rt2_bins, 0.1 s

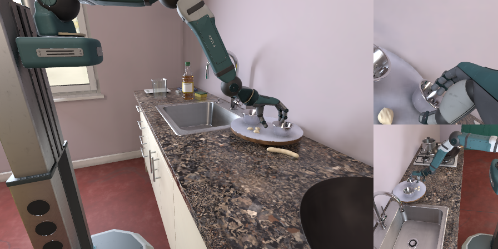R 762 -186 93, 36 -11 -93, 89 -26 38, 47, tips 15 16 125, 21 78 125, 4 78 126. Camera 194 -773 371, 31 88 -36, 94 -33 -1

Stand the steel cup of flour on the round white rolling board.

0 124 129 144 128 128 128 129 128 128 128 128 128 128 128 128 128
